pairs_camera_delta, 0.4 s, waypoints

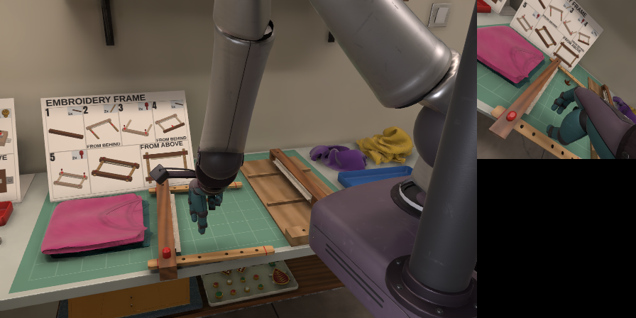R -84 137 795, -4 91 42, -27 -41 87, 30, tips 15 25 124, 23 69 125, 6 70 125, -10 40 66, -22 39 59. Base. Camera 538, 2 -92 -40

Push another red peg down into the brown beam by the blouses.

position x=+162 y=-22 z=+41 rotation rx=-0.7 ry=+0.1 rz=-0.7 grip=-1 thumb thumb_x=+0 thumb_y=+0 thumb_z=+0 index index_x=+1 index_y=+1 index_z=+1 middle middle_x=+0 middle_y=+0 middle_z=+0 ring ring_x=+0 ring_y=+0 ring_z=+0 little little_x=+0 little_y=+0 little_z=+0 | base forward=+0 left=+0 turn_left=+0.0
